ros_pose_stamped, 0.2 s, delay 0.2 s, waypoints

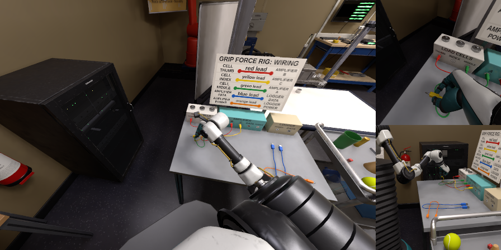R 460 -334 68, 10 45 -89, 79 -58 -20, 0, tips 16 37 124, 16 58 125, 7 45 63, -10 43 56, -22 42 51. Base. Camera 67 -45 650, 61 -35 -71, -50 -87 0
pose: {position: {x: 0.4598, y: -0.3344, z: 0.0679}, orientation: {x: -0.877, y: -0.418, z: -0.146, w: 0.186}}
gripper: {position: 0.0000}
thumb: {thumb_x: 0.0163, thumb_y: 0.0366, thumb_z: 0.1241}
index: {index_x: 0.0162, index_y: 0.0581, index_z: 0.1251}
middle: {middle_x: 0.0066, middle_y: 0.0446, middle_z: 0.0633}
ring: {ring_x: -0.0102, ring_y: 0.0427, ring_z: 0.0560}
little: {little_x: -0.0219, little_y: 0.0415, little_z: 0.0513}
base: {forward: 0.0000, left: 0.0000, turn_left: 0.000}

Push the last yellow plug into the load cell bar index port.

pose: {position: {x: 0.4684, y: -0.3469, z: 0.0679}, orientation: {x: -0.925, y: -0.300, z: -0.179, w: 0.151}}
thumb: {thumb_x: 0.0173, thumb_y: 0.0527, thumb_z: 0.1182}
index: {index_x: 0.0187, index_y: 0.0416, index_z: 0.1183}
middle: {middle_x: 0.0065, middle_y: 0.0445, middle_z: 0.0640}
ring: {ring_x: -0.0103, ring_y: 0.0430, ring_z: 0.0556}
little: {little_x: -0.0215, little_y: 0.0415, little_z: 0.0513}
base: {forward: -0.0001, left: -0.0002, turn_left: 0.000}
